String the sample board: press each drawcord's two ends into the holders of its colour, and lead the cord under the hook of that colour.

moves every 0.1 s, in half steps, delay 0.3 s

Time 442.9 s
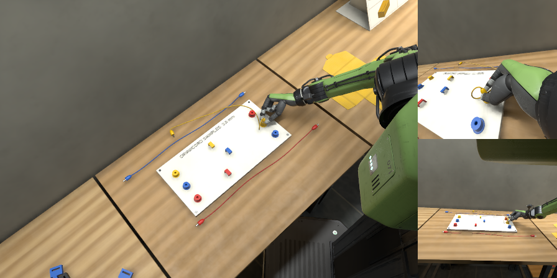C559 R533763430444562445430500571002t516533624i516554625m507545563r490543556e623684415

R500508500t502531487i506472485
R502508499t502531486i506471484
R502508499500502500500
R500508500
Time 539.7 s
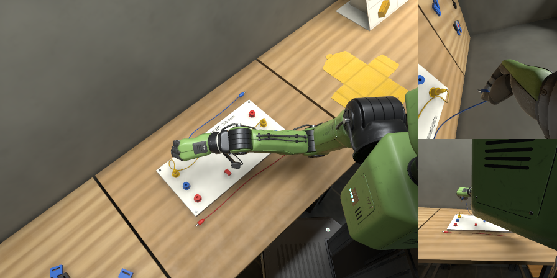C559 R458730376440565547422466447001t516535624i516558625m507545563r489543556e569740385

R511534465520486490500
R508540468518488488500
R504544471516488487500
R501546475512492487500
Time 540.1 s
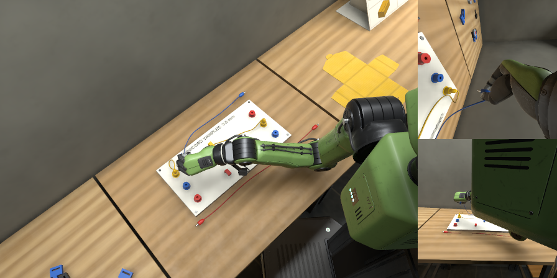C559 R461737367439559553427484433001t516535624i516558625m507545563r489543556e573744372

R498544480506494489500
R495542485504496487500
R496538489502498487500
R496522493
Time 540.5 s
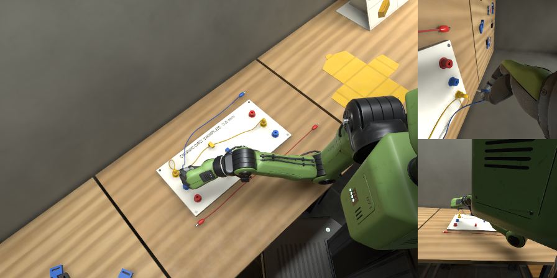C559 R462746361440559554432498427001t516535624i516558625m507545563r489543556e574745363

R499506496
hold
hold
hold
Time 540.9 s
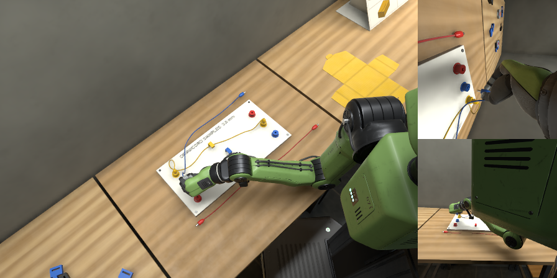C559 R461753360443562554433503426001t516535624i516558625m507545563r489543556e573745361

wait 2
R500506500
R498510500
R498514500498500502500
R498516500
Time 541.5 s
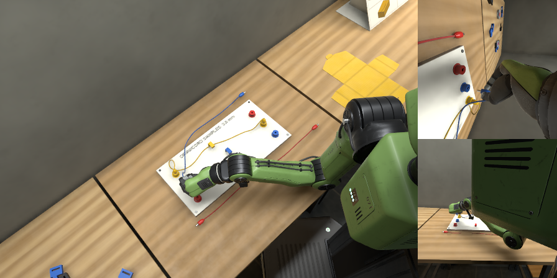C559 R461753359443562554433503426001t516535624i516558625m507545563r489543556e573745361

R500518500498500502500
R500516500
R500514500498500500500
R498512500498502500500
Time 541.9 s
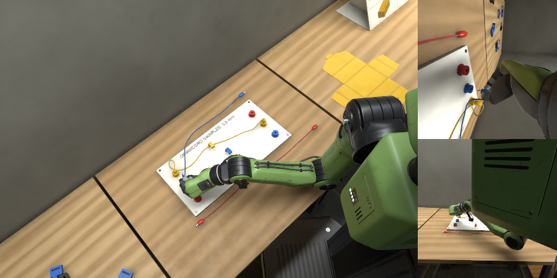C559 R461756359443562554433502426001t516535624i516558625m507545563r489543556e574745361

hold
R500502500
hold
hold
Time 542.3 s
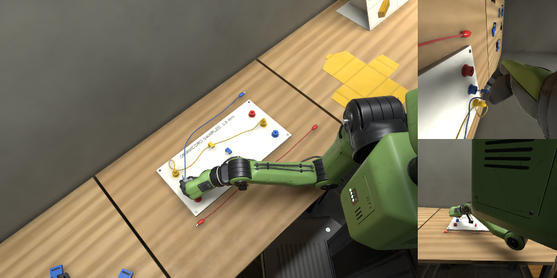C559 R461759360443562553432500427001t516535624i516558625m507545563r489543556e575745361

hold
R502502500
R502504500
R500506500
R500506500500500500500
R500506500
R500508500
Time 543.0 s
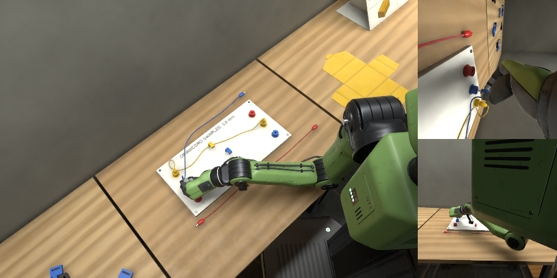C559 R461760360443562553432500427001t516535624i516558625m507545563r489543556e575746361

R500508500
R500508500
Rt502512496i502487495
hold
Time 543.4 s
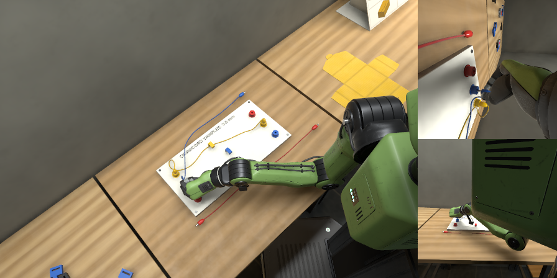C559 R461760360442562553432500427001t515536624i516558625m507545563r489543556e575745361

hold
R500504500
hold
R502506500
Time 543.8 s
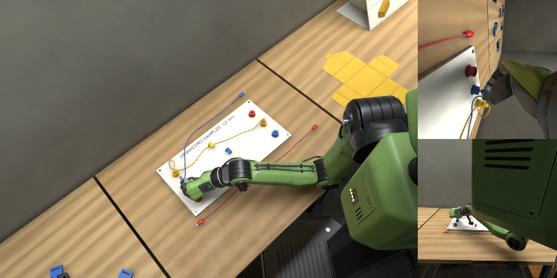C559 R461761360442562553432500427001t515536624i516558625m507545563r489543556e576746361

hold
R500506500
R500506500
hold
